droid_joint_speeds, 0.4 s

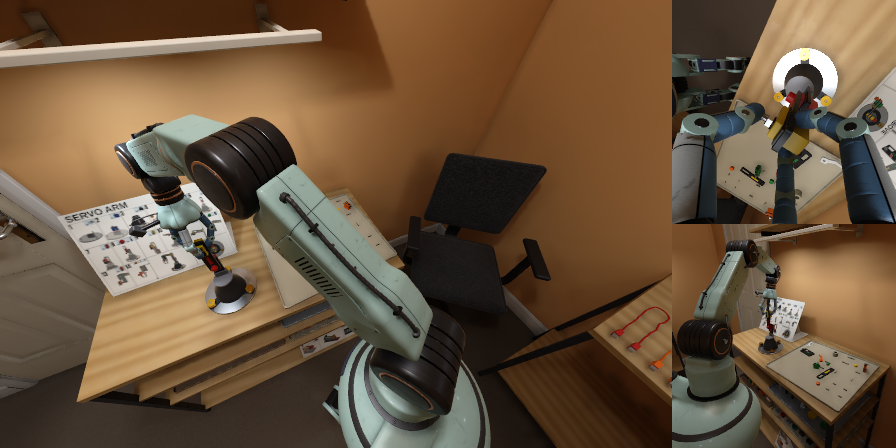R joints -10 40 66 7 82 32, 543 131 1052, -24 10 -96, 88 -38 -26, 29, tips 0 -30 146, 15 11 145, -15 11 145. Torso joints 302. Base. Head -48 48. Camera 23 151 1553, 45 -50 -74, -74 -67 0

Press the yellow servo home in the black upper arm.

[0.00, 0.00, -0.01, 0.00, 0.00, 0.00, 0.74, 0.000, -0.092, 0.040, 0.079, 0.062, 0.059, -0.084, 0.062, 0.062, 0.000, 0.000, 0.000, 0.000, 0.00, 0.00]
